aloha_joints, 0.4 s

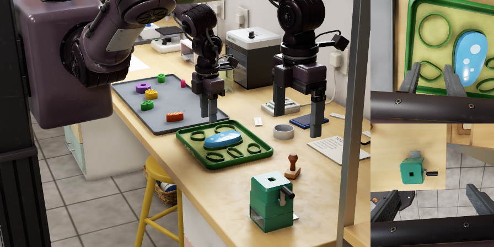R joints 2 126 0 102 -84 36 103, 380 -483 264, 0 0 -100, 0 -100 0, 110. L joints 114 15 -122 102 -60 17 -4, 453 44 69, 0 0 -100, 3 -100 0, 38. Torso joints 650. Base. Camera -243 -1351 713, 37 84 -39, 91 -42 -4
[1.983, 0.262, -2.131, 1.775, -1.055, 0.302, -0.065, 0.35, 0.044, 2.200, -0.008, 1.775, -1.467, 0.623, 1.792, 1.00, 0.650, 0.000, 0.000, 0.000]

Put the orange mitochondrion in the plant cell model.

[2.049, 0.499, -2.218, 1.961, -1.043, 0.239, -0.245, 0.35, 0.042, 2.199, -0.008, 1.774, -1.466, 0.622, 1.792, 1.00, 0.650, 0.000, 0.000, 0.000]
